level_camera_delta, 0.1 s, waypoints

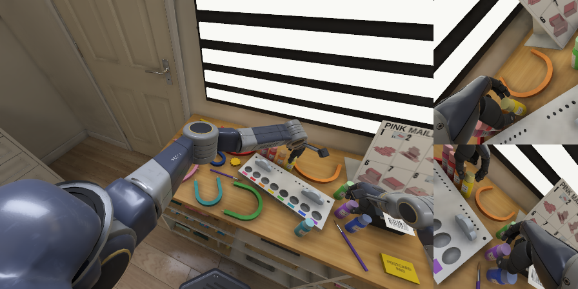R 473 561 254, 0 100 0, 36 0 93, 36, tips 15 21 124, 24 73 125, 7 72 125, -10 40 63, -22 40 58. L 334 561 463, 1 100 0, -70 0 -71, 36, tips 15 -21 124, 24 -72 125, 6 -72 125, -10 -41 63, -22 -40 57. Base. Camera 656, 0 72 70, 100 0 0

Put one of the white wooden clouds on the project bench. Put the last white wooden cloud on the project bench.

R500500500500499500501t500500500i500501500m500500500r500500502l501500501 L499500500500500500501t500501500i500500500m500499500r500500502l501500502 B500500500
